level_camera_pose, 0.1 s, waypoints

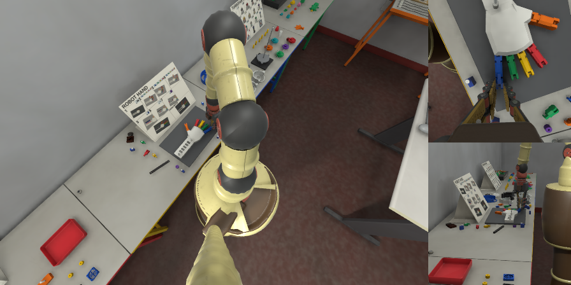R -3 934 537, -1 100 0, -59 0 81, 16. Camera 973, 0 91 41, 100 0 0
R499733384499600500441500581016

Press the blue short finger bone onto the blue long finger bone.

R499734384500600500441500581000
